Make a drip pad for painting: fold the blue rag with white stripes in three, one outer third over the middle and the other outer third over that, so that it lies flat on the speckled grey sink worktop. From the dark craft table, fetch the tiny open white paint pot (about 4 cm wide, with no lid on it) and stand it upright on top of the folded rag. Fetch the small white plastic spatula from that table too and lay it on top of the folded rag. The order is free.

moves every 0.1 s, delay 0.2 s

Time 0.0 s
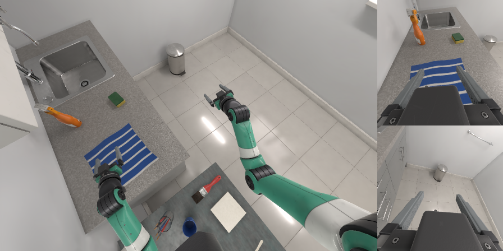C569 R529646357476554581584471545080e561625250 L407652276449554567580500560080e475625185 E463569

hold
B505501506
B518503520
B533506537
B545509550
B550510555
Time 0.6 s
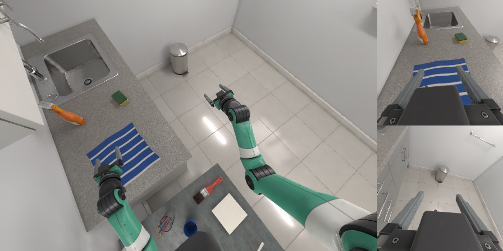C569 R529646357475554580584471545080e563625249 L407653275449554567580500560080e476625185 E463569

B546509551
B533506538
B516502519
hold
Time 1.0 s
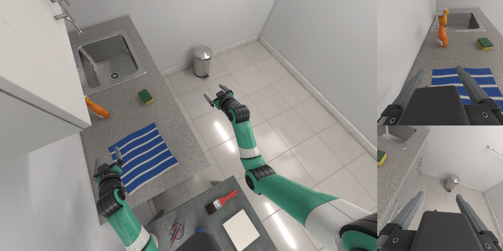C568 R529646357476554581585471545080e564625248 L407652276449554568580500560080e476626185 E463569

hold
hold
hold
hold
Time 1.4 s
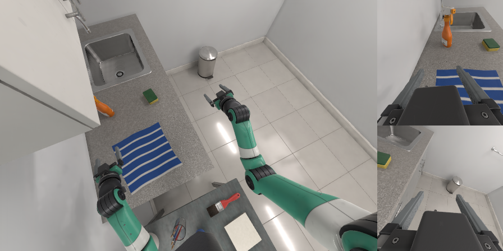C569 R529646357476554580584471545080e561625250 L407653275449554567580500560080e474625186 E463569

hold
R493505487500499501496 L503504494500500500496
R486510472499498503490 L506508487499500499490
R478516455498498504500 L510513478
R474520446497498504487 L513516473498500499487
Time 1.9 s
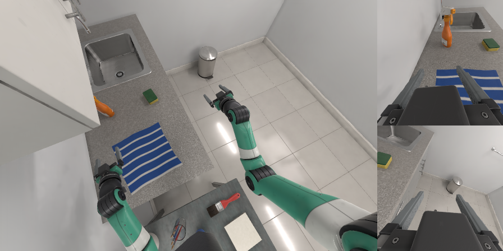C568 R528647355475554580584472545080e561625250 L407653275449554567580500560080e475626185 E463569

R471522441496497504500 L514518471498500499500
R470523438496497504494 L515518470498500499494
R469523437495497504500 L514518470498500498500
R469523437494497504494 L515518470498500498494
